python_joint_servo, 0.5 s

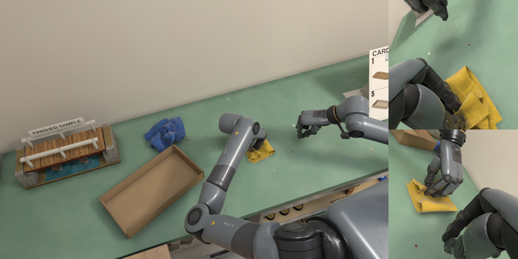R joints 10 58 -25 135 50 -58 11, 489 -130 83, 12 12 -99, 70 69 17, 0, tips 15 41 123, 24 50 125, 6 45 63, -14 43 56. L joints 41 37 -43 100 76 -70 -34, 549 30 18, 0 0 -100, -9 100 0, 0, tips 17 -33 123, 24 -49 124, 6 -49 125, -13 -49 121. Torso joints 655. Camera -50 464 1027, 60 -19 -77, -38 -92 -7
right.servo_j([0.181, 1.006, -0.433, 2.363, 0.876, -1.005, 0.197])
right.gripper.move(0.000)
right.move_thumb(0.015, 0.041, 0.123)
right.move_index(0.024, 0.050, 0.125)
right.move_middle(0.006, 0.045, 0.063)
right.move_ring(-0.014, 0.043, 0.056)
left.servo_j([0.720, 0.654, -0.748, 1.738, 1.326, -1.222, -0.589])
left.gripper.move(0.000)
left.move_thumb(0.017, -0.033, 0.123)
left.move_index(0.024, -0.049, 0.124)
left.move_middle(0.006, -0.049, 0.125)
left.move_ring(-0.013, -0.049, 0.121)
torso.move(0.655)

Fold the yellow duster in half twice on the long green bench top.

right.servo_j([0.182, 1.006, -0.433, 2.362, 0.877, -1.005, 0.196])
right.move_thumb(0.017, 0.047, 0.121)
right.move_index(0.023, 0.042, 0.121)
right.move_ring(-0.013, 0.042, 0.056)
left.servo_j([0.717, 0.653, -0.751, 1.734, 1.325, -1.219, -0.593])
left.gripper.move(0.052)
left.move_thumb(0.017, -0.014, 0.124)
left.move_index(0.027, -0.087, 0.121)
left.move_middle(0.006, -0.080, 0.124)
left.move_ring(-0.016, -0.078, 0.121)
